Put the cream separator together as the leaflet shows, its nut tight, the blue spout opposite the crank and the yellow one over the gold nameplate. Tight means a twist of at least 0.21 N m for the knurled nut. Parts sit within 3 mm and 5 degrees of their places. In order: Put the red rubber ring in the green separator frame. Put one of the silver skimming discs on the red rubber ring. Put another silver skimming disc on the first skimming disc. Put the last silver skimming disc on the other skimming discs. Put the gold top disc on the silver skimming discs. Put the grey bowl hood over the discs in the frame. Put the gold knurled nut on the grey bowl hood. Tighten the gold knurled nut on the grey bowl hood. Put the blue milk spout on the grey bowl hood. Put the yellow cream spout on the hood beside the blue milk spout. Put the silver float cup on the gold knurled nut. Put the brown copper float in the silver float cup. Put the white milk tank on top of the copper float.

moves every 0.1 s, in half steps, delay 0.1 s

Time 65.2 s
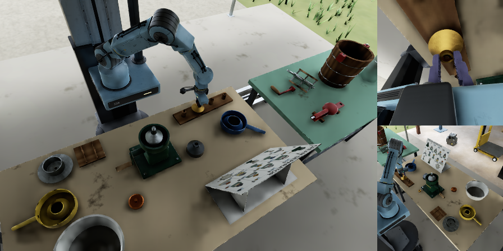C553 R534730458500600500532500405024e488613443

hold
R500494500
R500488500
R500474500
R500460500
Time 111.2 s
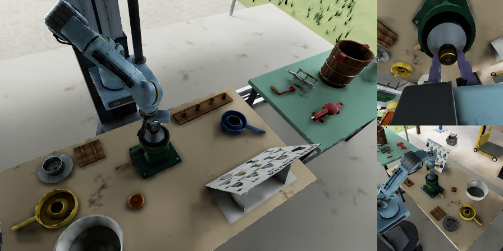C553 R477688380500600500600500493029e414600416

R504500511500598500500
R506500511500604500500
R508500509500602500500
R512500508500606500500
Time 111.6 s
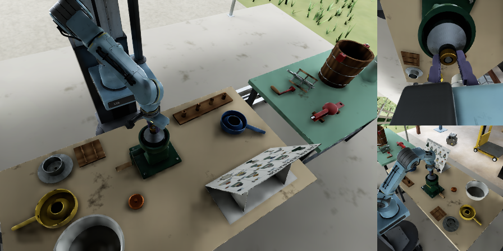C553 R478688382500600500571500429029e420596421

R513500505500608500500
R513500501500608500500e528492514
R514500499500608502500e527496513
R513502495500608502500
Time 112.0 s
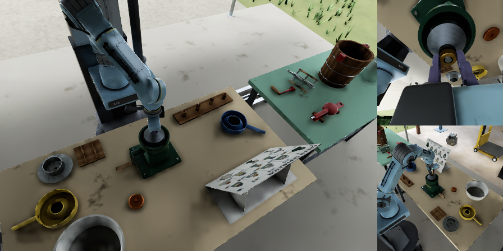C553 R481688383500600500497500400029e426594425

R513502493500608500500
R510502492500608500500
R508502488500610500500
R505502487500608500500
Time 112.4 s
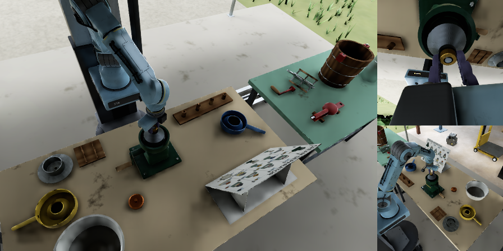C553 R484688382500600500425500434029e433593428

R503502485500610500500
R501502485500610500500e520500506
R497502484500608500500
R493502485500610500500
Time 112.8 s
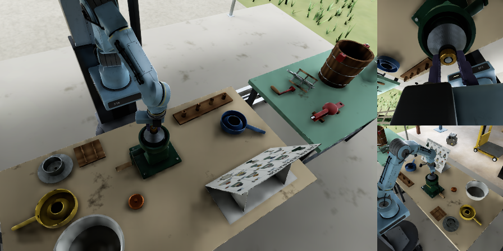C553 R484688379500600500400500509029e439593430

R491502488500610500500
R489502488500610500500
R488502490500606500500
R484502493500606500500
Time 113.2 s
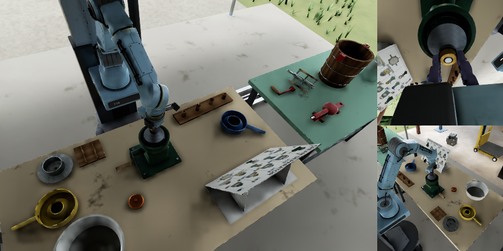C553 R483688377500600500439500579029e444592432

R485500495500608500500
R484500499500608500500e513496514
R484500501500602500500e511496514
R486500503500586500500e511496512
